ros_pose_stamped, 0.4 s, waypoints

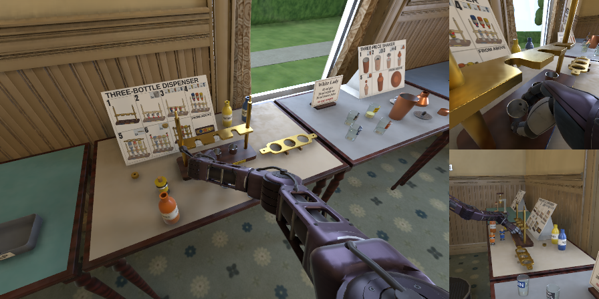R 680 -161 36, 60 24 -76, 36 -93 0, 29, tips 13 17 104, 20 59 105, 5 57 105, -8 34 50, -18 34 45. Base. Head -23 43. Camera 128 -34 616, 67 -28 -68, -39 -92 0
pose: {position: {x: 0.6798, y: -0.1608, z: 0.0360}, orientation: {x: -0.922, y: -0.173, z: -0.340, w: 0.065}}
gripper: {position: 0.0293}
thumb: {thumb_x: 0.0127, thumb_y: 0.0165, thumb_z: 0.1044}
index: {index_x: 0.0202, index_y: 0.0594, index_z: 0.1053}
middle: {middle_x: 0.0051, middle_y: 0.0575, middle_z: 0.1051}
ring: {ring_x: -0.0083, ring_y: 0.0342, ring_z: 0.0502}
little: {little_x: -0.0180, little_y: 0.0338, little_z: 0.0452}
base: {forward: 0.0000, left: 0.0000, turn_left: 0.000}
head: {pan: -0.398, tilt: 0.752}

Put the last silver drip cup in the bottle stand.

pose: {position: {x: 0.6798, y: -0.1611, z: 0.0357}, orientation: {x: -0.922, y: -0.173, z: -0.339, w: 0.065}}
gripper: {position: 0.0405}
thumb: {thumb_x: 0.0129, thumb_y: 0.0097, thumb_z: 0.1046}
index: {index_x: 0.0204, index_y: 0.0668, index_z: 0.1054}
middle: {middle_x: 0.0052, middle_y: 0.0659, middle_z: 0.1053}
ring: {ring_x: -0.0083, ring_y: 0.0343, ring_z: 0.0501}
little: {little_x: -0.0179, little_y: 0.0338, little_z: 0.0451}
